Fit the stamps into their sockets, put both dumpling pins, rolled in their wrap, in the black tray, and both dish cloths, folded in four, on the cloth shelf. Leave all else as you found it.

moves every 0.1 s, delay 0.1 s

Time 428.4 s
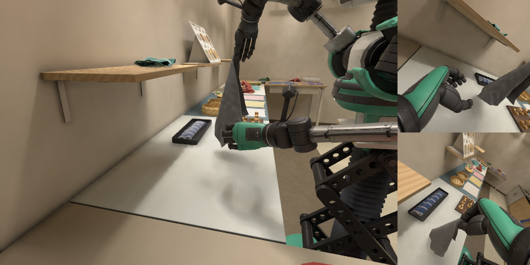C519 R535501468484598510517493598000t516540625i520551626m504547625r488547622l472549609e603453493 L533555412505537593600500495047t515484625i521422625m504422625r487422621l473420609e609513307

hold
hold
hold
hold
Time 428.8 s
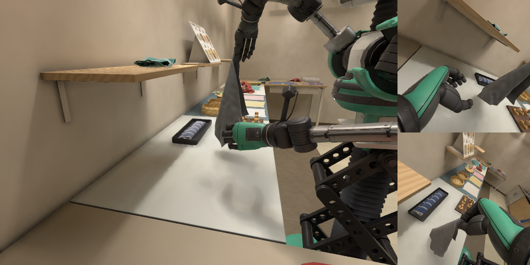C519 R535501468484598510517493598000t516540625i520551626m504547625r488547622l472549609e603453493 L533555412505537593600500495047t515484625i521422625m504422625r487422621l473420609e609513307

hold
hold
hold
hold
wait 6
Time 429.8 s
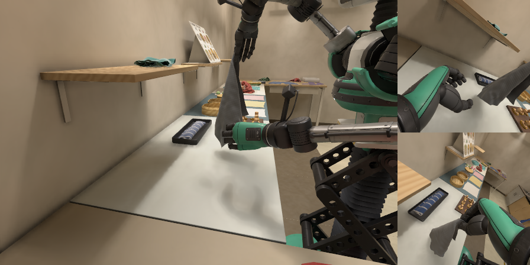C519 R535501468484598510517493598000t516540625i520551626m504547625r488547622l472549609e603453493 L533555412505537593600500495047t515484625i521422625m504422625r487422621l473420609e609513307

hold
hold
hold
hold
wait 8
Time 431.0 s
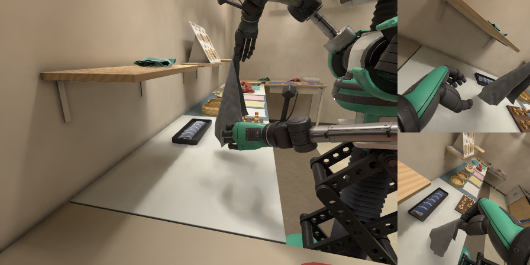C519 R535501468484598510517493598000t516540625i520551626m504547625r488547622l472549609e603453493 L533555412505537593600500495047t515484625i521422625m504422625r487422621l473420609e609513307

hold
hold
hold
hold
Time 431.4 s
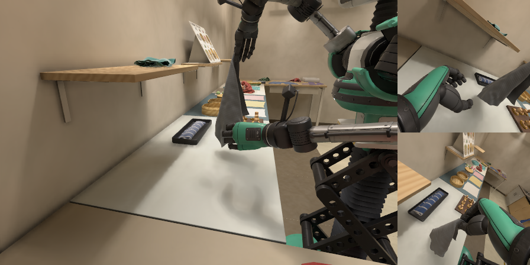C519 R535501468484598510517493598000t516540625i520551626m504547625r488547622l472549609e603453493 L533555412505537593600500495047t515484625i521422625m504422626r487422621l473420609e609513307

hold
hold
hold
hold
